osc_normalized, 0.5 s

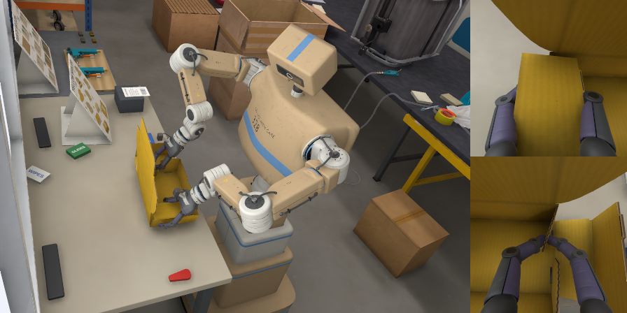R 440 -168 855, 58 -5 -81, -9 -100 0, 0, tips 0 -10 146, 0 3 146. L 483 76 836, 71 -14 -69, -7 -99 13, 20, tips 0 12 140, 0 -24 146. Base. Camera 862 961 1942, -44 -64 -62, -89 41 21

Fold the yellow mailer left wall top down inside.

[-0.004, -0.005, 0.002, 0.000, 0.000, 0.000, 1.00, 0.000, 0.000, 0.000, 0.000, 0.000, 0.000, -0.005, 0.045, -0.070, 0.131, -0.008, -0.001, 0.97, 0.000, -0.011, -0.008, 0.000, 0.012, -0.012, 0.000, 0.000, 0.000]
